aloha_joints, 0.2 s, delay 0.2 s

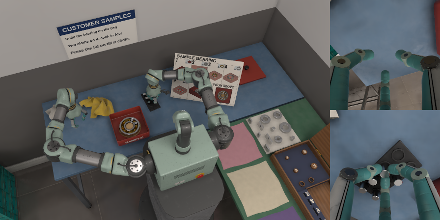R joints 92 13 -105 76 -112 91 105, 562 -43 33, 1 0 -100, -35 94 -1, 13, tips 0 -15 145, 12 8 145, -13 8 145. L joints 110 64 -105 91 -119 114 -94, 485 438 165, 0 0 -100, 12 -99 0, 45, tips 0 30 147, 27 -15 146, -26 -15 147. Torso joints 306. Base. Camera -448 269 1560, 50 -19 -84, -35 -94 1
[1.916, 1.117, -1.828, 1.595, -2.080, 1.983, -1.641, 0.31, 0.000, 0.030, 0.147, 0.027, -0.015, 0.146, -0.026, -0.015, 0.147, 1.606, 0.225, -1.833, 1.329, -1.957, 1.586, 1.834, 0.09, 0.000, -0.015, 0.145, 0.012, 0.008, 0.145, -0.013, 0.008, 0.145, 0.306, 0.000, 0.000, 0.000]

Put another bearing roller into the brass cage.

[1.916, 1.117, -1.828, 1.596, -2.080, 1.983, -1.641, 0.31, 0.000, 0.030, 0.147, 0.026, -0.015, 0.147, -0.027, -0.015, 0.147, 1.693, 0.226, -1.811, 1.373, -1.921, 1.658, 1.833, 0.00, 0.000, -0.009, 0.143, 0.005, 0.003, 0.141, -0.005, 0.003, 0.141, 0.306, 0.000, 0.000, 0.000]
